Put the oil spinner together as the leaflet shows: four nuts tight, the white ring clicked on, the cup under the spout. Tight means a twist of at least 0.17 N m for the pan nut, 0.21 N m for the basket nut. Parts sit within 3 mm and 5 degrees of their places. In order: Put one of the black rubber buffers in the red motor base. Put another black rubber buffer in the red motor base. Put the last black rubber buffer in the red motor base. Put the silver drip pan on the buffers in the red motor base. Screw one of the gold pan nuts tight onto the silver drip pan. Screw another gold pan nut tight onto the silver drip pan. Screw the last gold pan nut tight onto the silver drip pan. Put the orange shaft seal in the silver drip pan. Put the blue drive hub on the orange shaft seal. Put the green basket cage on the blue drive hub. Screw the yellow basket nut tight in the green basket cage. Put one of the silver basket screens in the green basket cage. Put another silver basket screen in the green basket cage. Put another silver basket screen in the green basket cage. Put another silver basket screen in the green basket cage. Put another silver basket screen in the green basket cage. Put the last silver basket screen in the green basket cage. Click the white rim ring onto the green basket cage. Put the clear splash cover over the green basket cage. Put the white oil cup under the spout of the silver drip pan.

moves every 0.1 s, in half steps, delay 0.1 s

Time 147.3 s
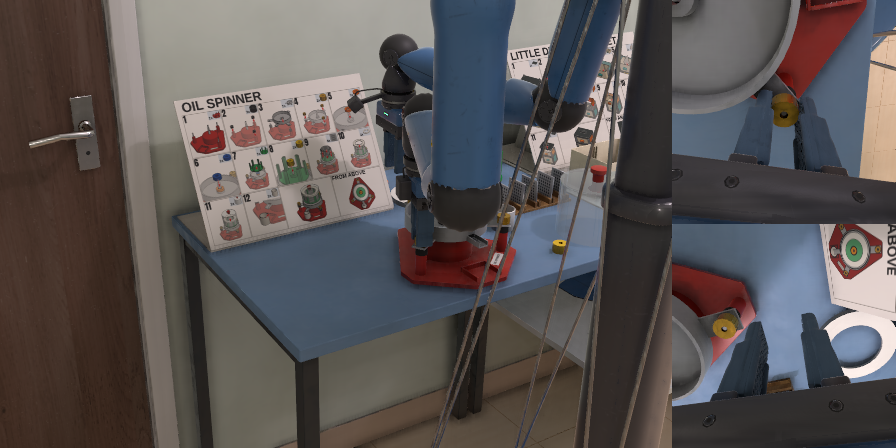C524 R529656661500600500459500591032e597611621 L537667600501600500507500400022e542611520

L502500498500614500500
L502500498500614500500
L502500498500614500500
L502500498500614500500
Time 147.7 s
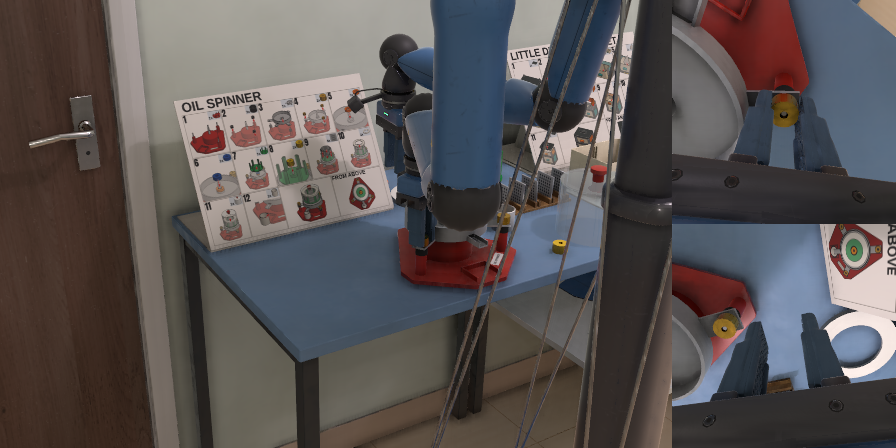C524 R529656661500600500459500591032e597611621 L537667600501600499428500430022e542612520

L502500498500614500500
L502500498500614500500
L502500498500614500500
L502500498500614500500
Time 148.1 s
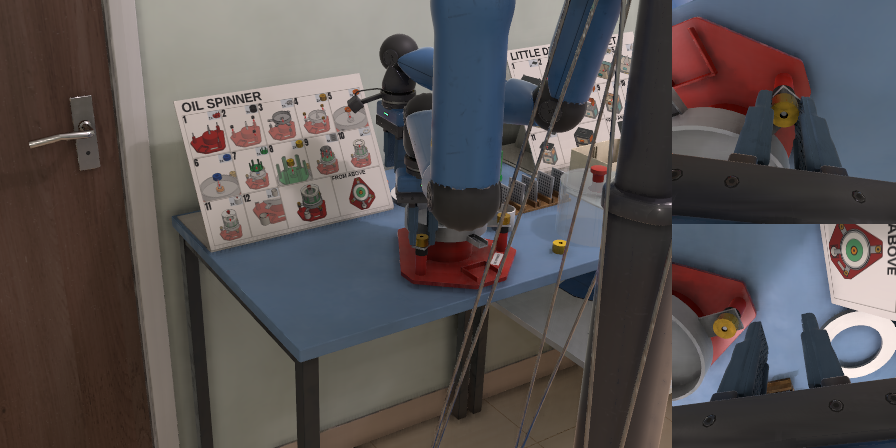C524 R529656661500600500459500591032e597611621 L537667600500600499400500510022e542612520

L502500498500614500500
L502500498500614500500
L502500498500614500500
L500500498500614500500
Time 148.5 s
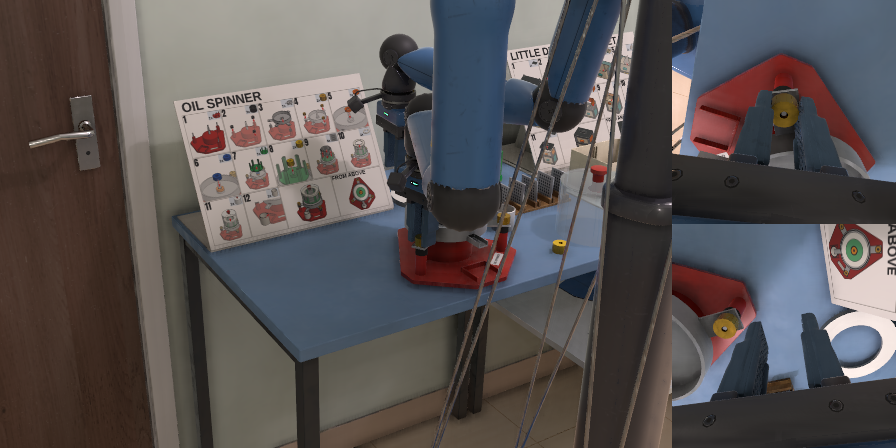C524 R529656661500600500459500591032e597611621 L537667600499600500452500588022e542612520

L500500498500614500500
L502500498498614500500
L502500498498614500500
L502500498500616500500
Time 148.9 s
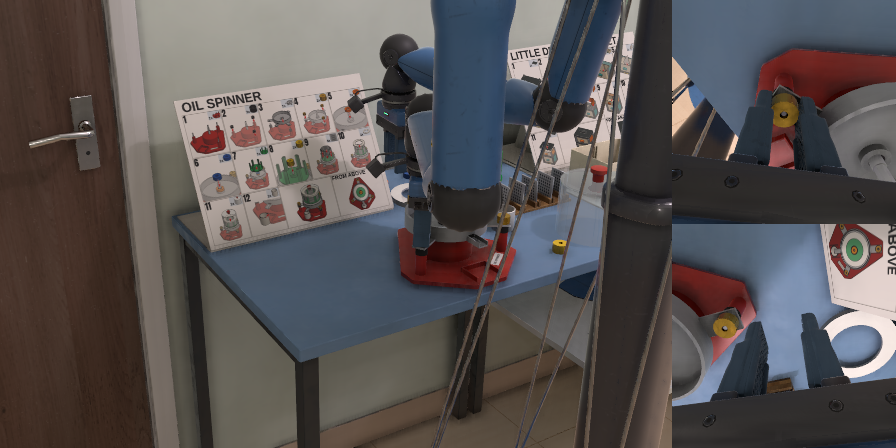C524 R529656661500600500459500591032e597611621 L537667600499600500525500597022e542611520

L502500498500608500500
L502500498500568500500
hold
L500500500
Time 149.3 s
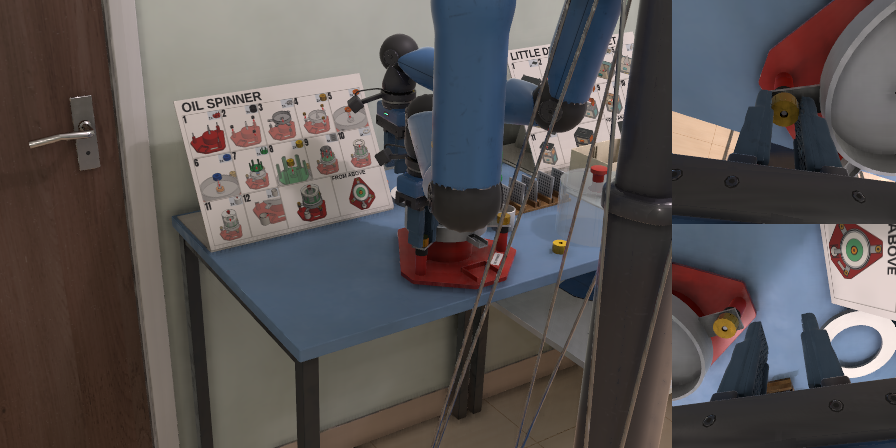C524 R529656661500600500459500591032e597611621 L537667599499600501576500565023e542611519

hold
R500500502500500500510 L500500500498504500514
R502504510499502504500 L500500500498504500509
R507510523497506507500 L500498500
R514518548494512513500 L500486500500502500500
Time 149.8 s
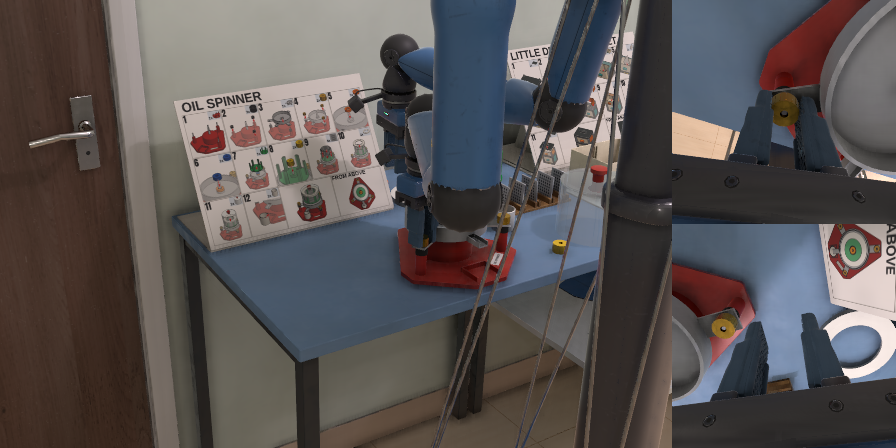C524 R529656661499600499459500591032e598611621 L537667599499600500576500564023e542611519

R516524570494518520500 L500472500
R520530590493524524500 L498464498500498500500
R522536602493526528500 L491462498500490500500
R517538607495526527500 L478470492500472500500
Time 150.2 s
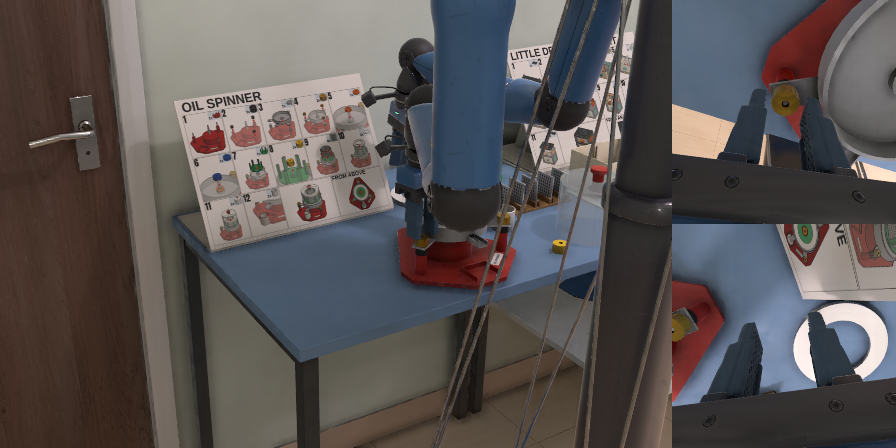C524 R533662676485599495472500596042e599611624 L537662599499600501576500564032e542611519

R511540608496526523500 L464480483500454500500
R497542609500526512500 L450486475500436500500
R481544602502524500500 L439490471500424500500
R463540583502516487500 L435492470498418498500
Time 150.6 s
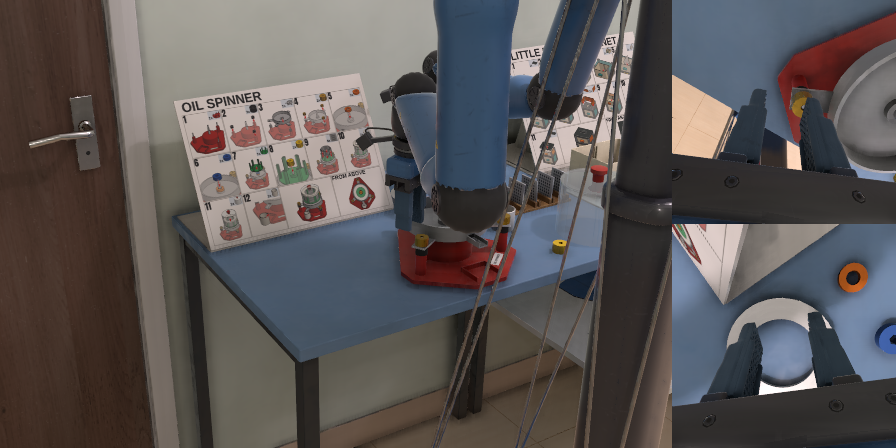C524 R535671700468595497491501600042e597608635 L530657596499600501551500586032e544611518

R454534564502510479500 L435496470498418498500
R459522539502506481500 L438498474500424500500
R471510518503504485500 L446498476500434502500
R487502505 L464498481498452502500
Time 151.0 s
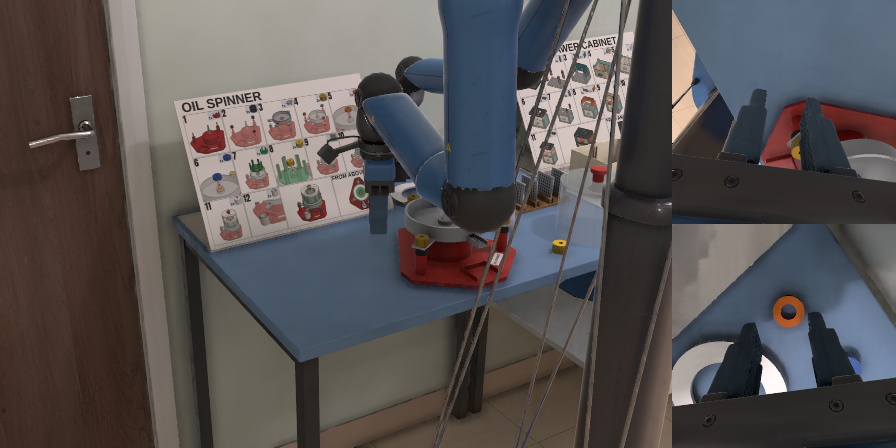C524 R527679714479598499501501600042e584599652 L515656590501600500493500600032e547611518

R496498501 L479498488498472500500
L491498494500488500500
L498500498500496502500
hold
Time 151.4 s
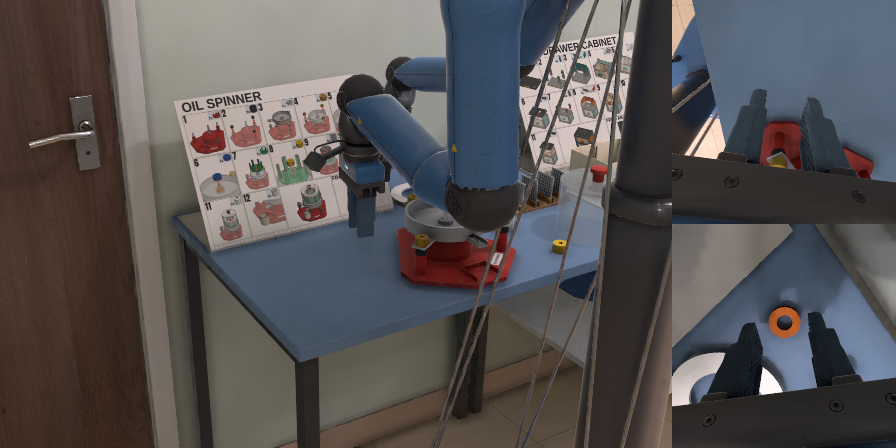C524 R525679715483598501501500600042e581597653 L510656587501600500468500595032e548611519

hold
hold
hold
R500512500
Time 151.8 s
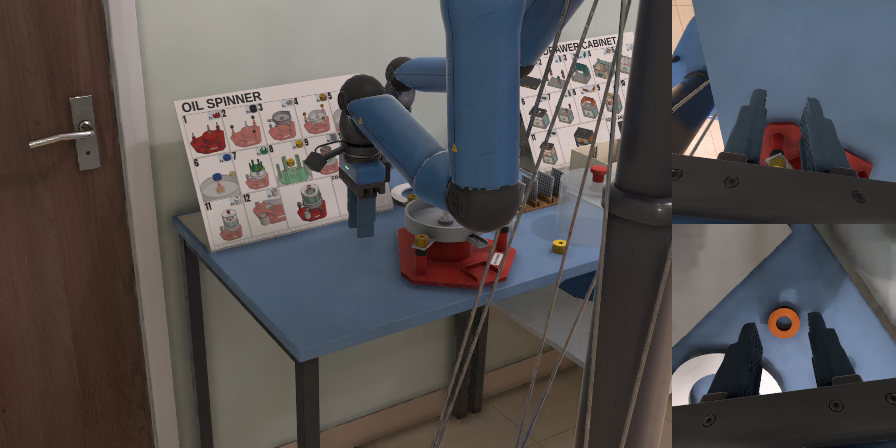C524 R525679715483598501501500600042e581597653 L509656587500600500468500595032e548611518

R500524500
R500528500
R498524500498498500500
R498514500
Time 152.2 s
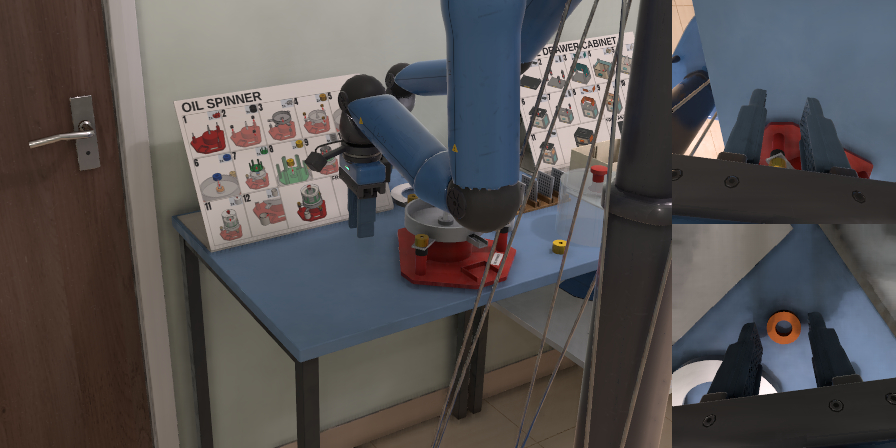C524 R525683715483598501501500600042e580595655 L510656587500600500468500595032e548611518

R500504500500500500500
hold
R500498498500500500460
hold
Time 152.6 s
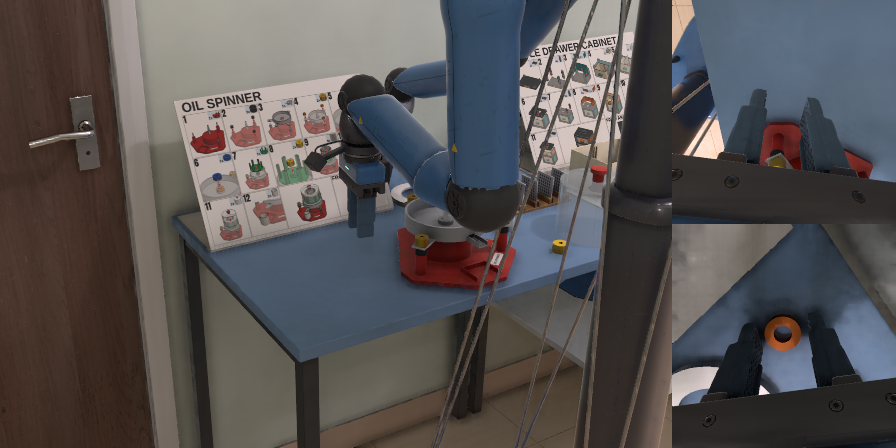C524 R525685715483598500501500600042e579594657 L510656587500600500468500595032e548611518

R500500500
hold
hold
hold
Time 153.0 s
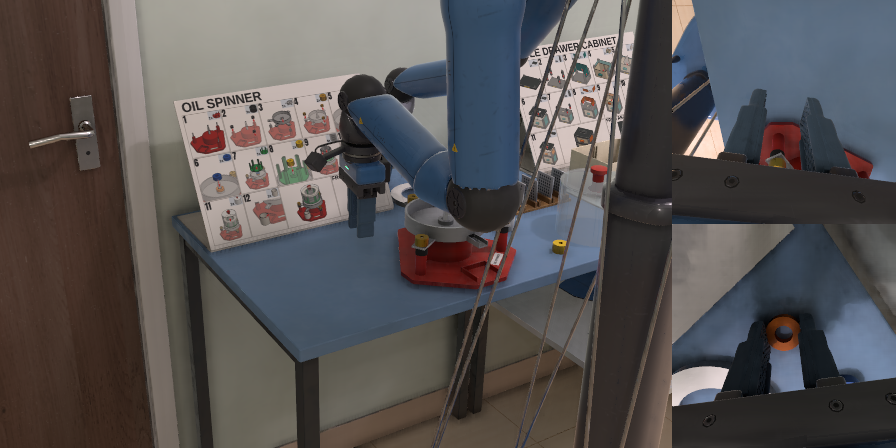C524 R525685715483598500501500600027e578594657 L510656587500600500468500595032e548611518

hold
hold
R502488500
R507476496501500504500
R521470482500498510500
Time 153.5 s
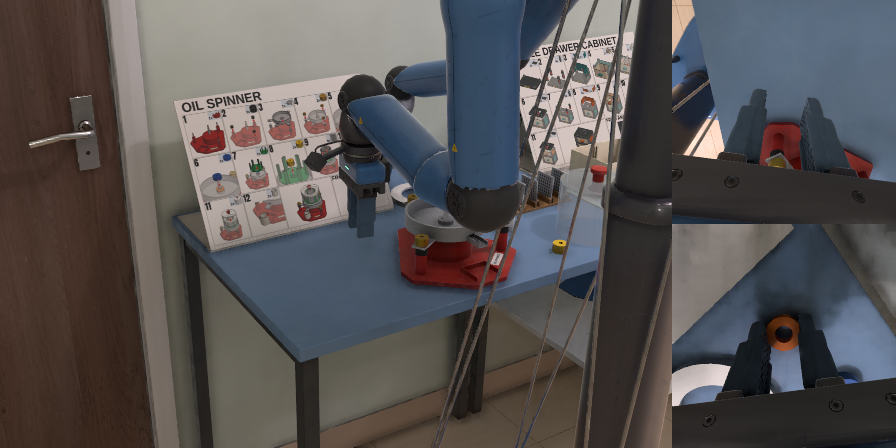C524 R525683715482598500501500600027e579594656 L509656587500600500468500595032e548611518

R537464462499492516500
R547458440499486516500
R550454421499482516500
R546456405498478513500
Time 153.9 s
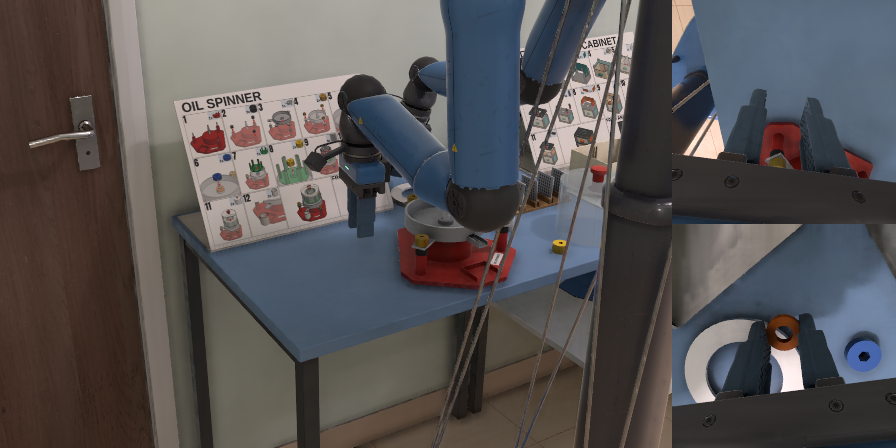C524 R533675705471596498493500600027e591605643 L510656587500600500468500595032e548611518

R540458394497476507500
R533458387498474502500
R530460384498472498500
R526464383499472496500
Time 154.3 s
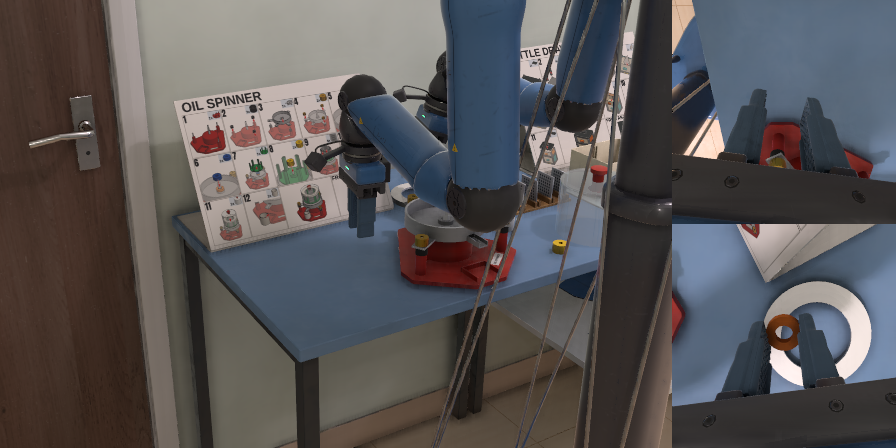C524 R542665682468594493476499597027e605611623 L510656587500600500468500595032e548611518

R523464381501470494500
R519466380502470491500
R517470380502470491500
R517472378502470491500
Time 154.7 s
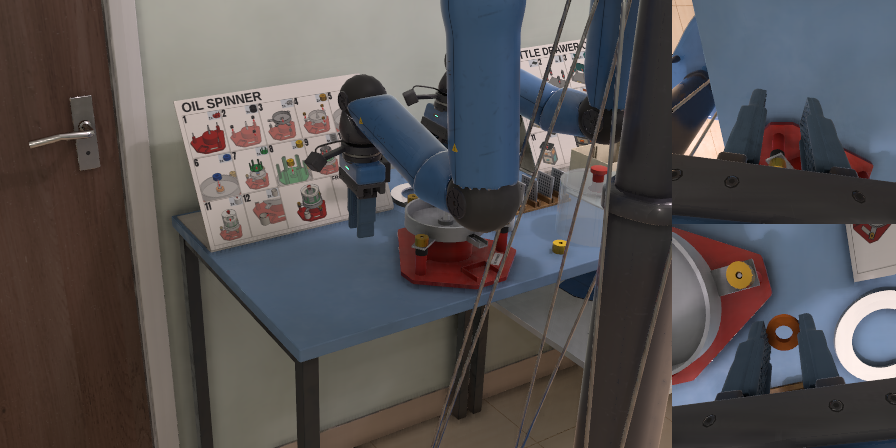C524 R546657656475596489455499589027e615612608 L510656587500600500468500595032e548611518

R517472380502472491500
R515476389504474491500
R513482402504476491500
R510488427501482494500
